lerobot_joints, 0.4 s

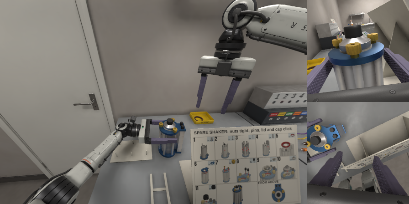R joints 123 38 -97 83 -65 107 -100, 473 -224 340, 0 0 -100, -55 -84 0, 70. L joints 48 5 -39 51 -59 68 -90, 552 -118 148, -6 -100 0, -100 6 0, 114. Torso joints 401. Base. Camera 161 -4 537, 87 -4 -48, -4 -100 0
{"right_j1.pos": 123.4, "right_j2.pos": 38.4, "right_j3.pos": -97.0, "right_j4.pos": 82.8, "right_j5.pos": -65.3, "right_j6.pos": 106.9, "right_j7.pos": -100.4, "right_grip.pos": 55, "left_j1.pos": 48.0, "left_j2.pos": 5.4, "left_j3.pos": -38.9, "left_j4.pos": 50.6, "left_j5.pos": -59.1, "left_j6.pos": 68.1, "left_j7.pos": -90.3, "left_grip.pos": 89, "t1.pos": 400.7, "forward.pos": 0.0, "left.pos": 0.0, "turn_left.pos": 0.0}

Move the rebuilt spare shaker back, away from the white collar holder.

{"right_j1.pos": 123.5, "right_j2.pos": 38.8, "right_j3.pos": -97.0, "right_j4.pos": 83.1, "right_j5.pos": -65.3, "right_j6.pos": 106.9, "right_j7.pos": -100.0, "right_grip.pos": 55, "left_j1.pos": 48.2, "left_j2.pos": 5.5, "left_j3.pos": -38.8, "left_j4.pos": 50.2, "left_j5.pos": -59.0, "left_j6.pos": 68.5, "left_j7.pos": -90.5, "left_grip.pos": 89, "t1.pos": 400.7, "forward.pos": 0.0, "left.pos": 0.0, "turn_left.pos": -0.5}
